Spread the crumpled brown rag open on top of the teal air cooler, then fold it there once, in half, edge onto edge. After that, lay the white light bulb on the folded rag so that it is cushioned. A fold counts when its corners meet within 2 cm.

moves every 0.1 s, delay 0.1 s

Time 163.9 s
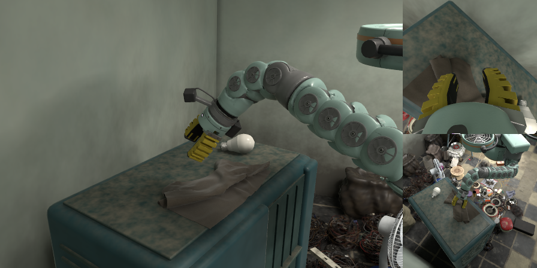C520 R493575442438576519497473596045e551541401

R484519500480516510500
R489514500486511508500
R495507501493506505500
R499503500
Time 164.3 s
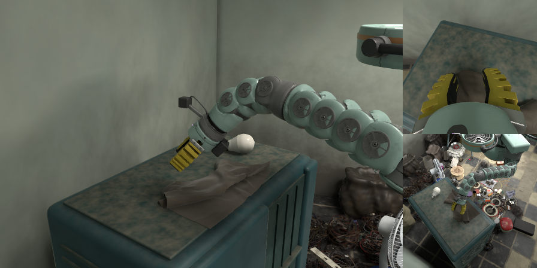C520 R487582443431571514518498598045e551543405

Re496538501
Re496538501
R500500500
hold
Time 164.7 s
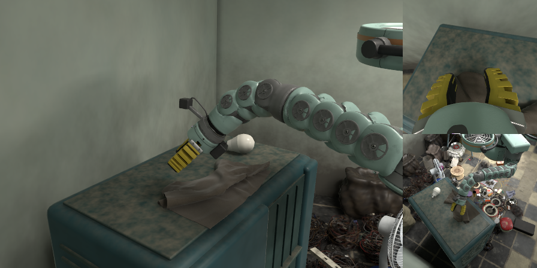C520 R487582444431571514521501598049e550546405

hold
hold
hold
hold
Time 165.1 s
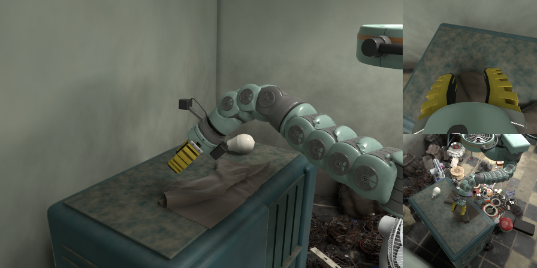C520 R487582443431571514520500598049e550553405

hold
R497506501500502498500
R494512502499505496500
R491518502498508495500
